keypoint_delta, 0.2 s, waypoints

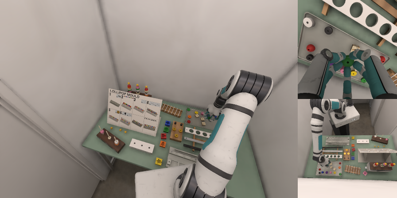R 475 781 553, 1 100 1, -73 0 68, 25, tips 0 -20 146, 20 -6 146, 12 17 146, -12 16 146, -18 -7 146. Base. Camera 878, 0 72 70, 100 0 0

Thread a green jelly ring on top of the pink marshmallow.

R454484481486501510508500490t500509495i487504493m493490494r508490494l511504494 B500500500
